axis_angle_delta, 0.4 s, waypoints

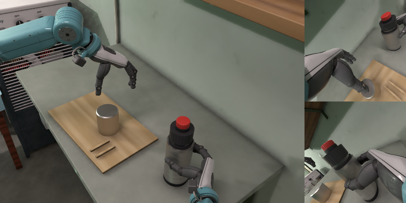R 622 47 104, 1 98 -17, 100 -1 1, 64, tips 15 9 124, 21 88 126, 4 88 125. L 586 287 206, -1 0 -100, -96 27 1, 88, tips 15 5 125, 21 -98 125, 4 -97 125. Camera 217 -274 673, 54 58 -61, 75 -65 4

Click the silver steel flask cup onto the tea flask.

right position: 0.0 0.0 0.0; gripper: 5.0; thumb: 0.3 3.7 -0.8; index: -0.1 -2.4 -0.3; middle: 0.1 -1.4 -0.2
left position: -0.7 4.6 -8.5; rotation: 0.03 -0.14 0.99 0.5; gripper: 8.7; thumb: 0.0 -0.1 0.0; index: 0.0 0.1 0.0; middle: 0.0 0.1 0.0
